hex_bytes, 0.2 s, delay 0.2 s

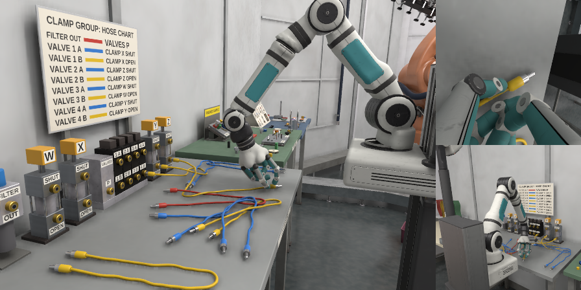R 171 369 1075, 47 88 8, 44 -15 -89, 24, tips 0 -16 147, -20 7 93, 16 21 146, -10 13 147, 12 4 124. Base. Camera 393, 0 22 98, 100 -1 0

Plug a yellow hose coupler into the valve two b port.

7F17F3825800800800D97800800800800800800800800800800800800800800800800800800
